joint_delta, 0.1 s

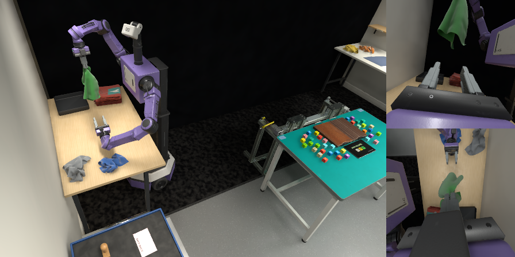R joints 159 15 53 80 18 -105 -13, 423 -15 1357, -1 26 -97, 100 5 0, 2. L joints 48 58 97 89 164 91 -156, 437 139 1019, -9 -93 36, -100 10 -1, 50. Torso joints 810. Base. Camera 761 1651 2219, -47 -60 -65, -83 56 8

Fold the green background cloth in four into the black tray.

R500499500496502497502501 L419475594528507482513500
